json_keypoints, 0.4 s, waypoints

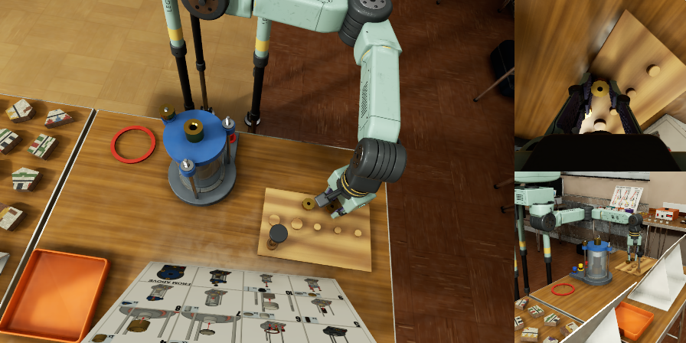R 638 354 790, 0 0 -100, 86 51 0, 27. Base. Camera 883 134 1457, -43 4 -90, -8 99 8
{"arm": {"points": [637.3, 354.0, 910.0, 617.2, 342.3, 789.9, 658.0, 366.2, 790.1]}, "base": [0.0, 0.0, 0.000]}

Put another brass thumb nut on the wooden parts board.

{"arm": {"points": [637.4, 353.9, 909.8, 609.8, 337.3, 789.6, 665.8, 371.3, 789.9]}, "base": [-0.8, 0.6, 0.000]}
